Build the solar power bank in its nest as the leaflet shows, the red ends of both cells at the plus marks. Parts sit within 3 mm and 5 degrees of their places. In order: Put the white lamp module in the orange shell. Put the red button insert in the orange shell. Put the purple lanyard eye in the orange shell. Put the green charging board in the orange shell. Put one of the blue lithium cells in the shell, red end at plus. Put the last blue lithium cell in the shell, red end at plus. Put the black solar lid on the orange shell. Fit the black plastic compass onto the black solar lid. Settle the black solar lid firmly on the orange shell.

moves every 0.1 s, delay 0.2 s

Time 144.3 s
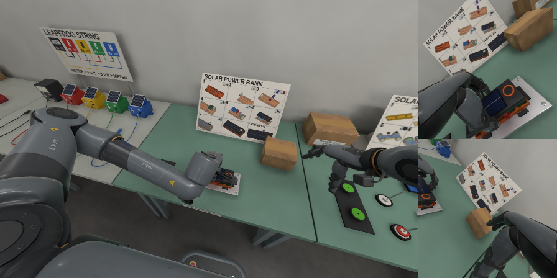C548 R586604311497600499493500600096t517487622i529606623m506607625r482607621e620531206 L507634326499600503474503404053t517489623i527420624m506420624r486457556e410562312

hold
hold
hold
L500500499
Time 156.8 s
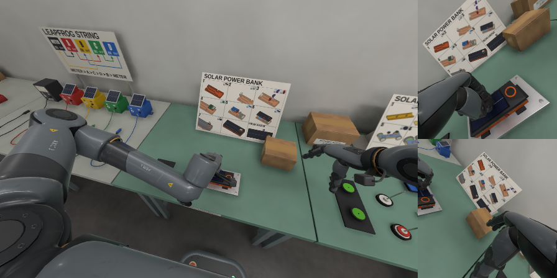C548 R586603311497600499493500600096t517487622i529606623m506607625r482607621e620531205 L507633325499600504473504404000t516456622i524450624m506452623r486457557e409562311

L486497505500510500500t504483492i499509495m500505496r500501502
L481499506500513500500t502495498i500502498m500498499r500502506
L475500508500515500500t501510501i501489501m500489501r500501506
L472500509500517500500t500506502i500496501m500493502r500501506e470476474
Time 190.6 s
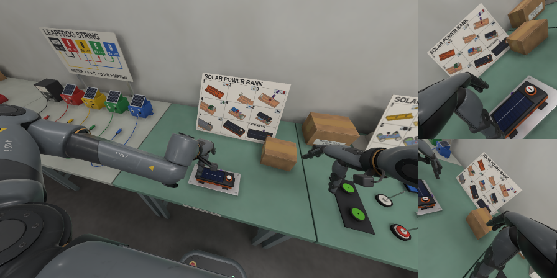C548 R586604311497600499493500600096t517487622i529606623m506607625r482607621e620531206 L497622332500600504458504409096t517510623i529398625m506396624r487460567e395552301

L481489508499510500500
L479490508499511500500
L478490509500512500500
L479490508500512500500
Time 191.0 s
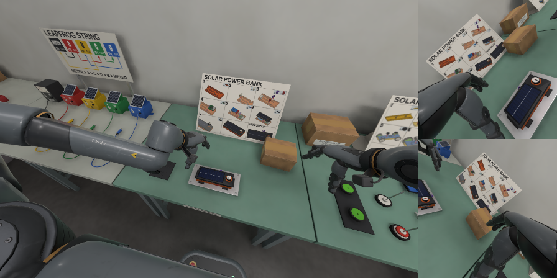C548 R586604311497600499493500600096t517487622i529606623m506607625r482607621e620531206 L489617335501600504443504418096t516513622i529394623m506393625r487460567e390535293

L483492506500510501500
L487494505500507501500
L491496504500505500500
L494498502500504500500
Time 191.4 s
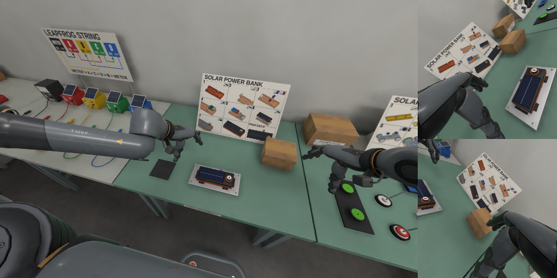C548 R586604311497600499493500600096t517487622i529606623m506607625r482607621e620531206 L480613338501600504430503429096t516513622i529394623m506393625r487460567e385531284

L496499501
hold
L500500500
hold
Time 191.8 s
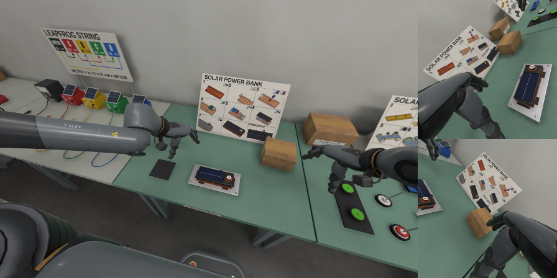C548 R586604311497600499493500600096t517487622i529606623m506607625r482607621e620531206 L477612339501600504426504433096t516513622i529394623m506393625r487460567e384530281

hold
hold
hold
hold
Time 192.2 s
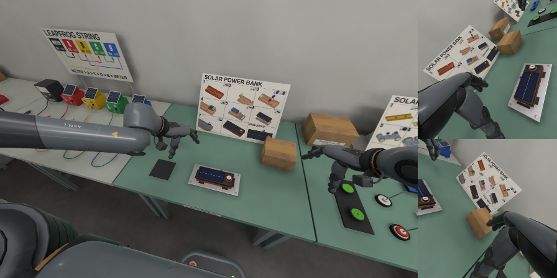C548 R586604311497600499493500600096t517487622i529606623m506607625r482607621e620531206 L477612339501600504426503433096t516513622i529394623m506393625r487460567e384530281

hold
hold
hold
hold
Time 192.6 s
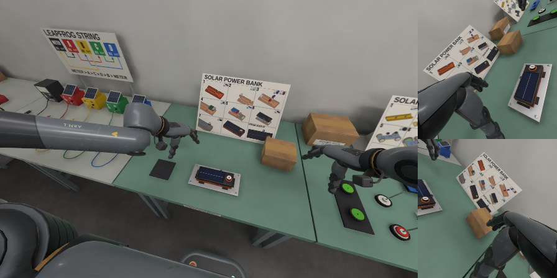C548 R586604311497600499493500600096t517487622i529606623m506607625r482607621e620531206 L477612339501600504426503433096t516513622i529394623m506393625r487460567e384530281

done
